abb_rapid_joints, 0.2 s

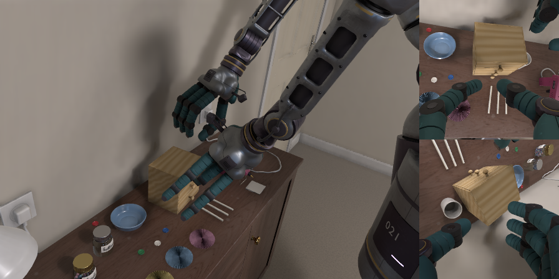R joints 48 27 6 115 47 20 -116, 620 -506 235, 50 25 -83, 75 37 55, 70, tips 0 -51 231, 37 48 234, 0 48 234, -37 48 234. L joints -35 57 -4 115 -11 -16 92, 615 -313 201, 35 -52 -78, -65 -73 19, 28, tips 0 30 231, 37 -164 206, 0 -26 235, -37 -164 206. Torso joints 230. Camera 822 487 799, -22 -83 -51, -98 19 10
T_ROB_R: MoveAbsJ [48.1,26.7,6.4,114.5,46.8,20.3,-116.3], vmax, fine, tool0;
T_ROB_R: g_MoveTo 70.1;
T_ROB_R: Set_thumb [0.0,-50.7,231.4];
T_ROB_R: Set_index [36.8,47.7,234.3];
T_ROB_R: Set_middle [0.0,47.7,234.3];
T_ROB_R: Set_ring [-36.8,47.7,234.3];
T_ROB_L: MoveAbsJ [-34.7,56.9,-4.4,114.5,-11.1,-16.5,92.5], vmax, fine, tool0;
T_ROB_L: g_MoveTo 27.5;
T_ROB_L: Set_thumb [0.0,29.7,231.5];
T_ROB_L: Set_index [36.8,-164.3,206.2];
T_ROB_L: Set_middle [0.0,-26.1,234.6];
T_ROB_L: Set_ring [-36.8,-164.3,206.2];
Set_torso [230.4];

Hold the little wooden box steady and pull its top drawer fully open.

T_ROB_R: MoveAbsJ [48.5,30.4,6.2,110.7,44.0,23.3,-118.2], vmax, fine, tool0;
T_ROB_R: g_MoveTo 70.5;
T_ROB_R: Set_thumb [0.0,-50.7,231.5];
T_ROB_R: Set_index [36.9,48.0,234.3];
T_ROB_R: Set_middle [0.0,48.0,234.3];
T_ROB_R: Set_ring [-36.9,48.0,234.3];
T_ROB_L: MoveAbsJ [-37.1,59.3,-4.7,111.7,-8.0,-14.2,93.4], vmax, fine, tool0;
T_ROB_L: g_MoveTo 28.2;
T_ROB_L: Set_thumb [0.0,29.7,231.6];
T_ROB_L: Set_index [36.9,-164.1,206.2];
T_ROB_L: Set_middle [0.0,-26.9,234.8];
T_ROB_L: Set_ring [-36.9,-164.1,206.2];
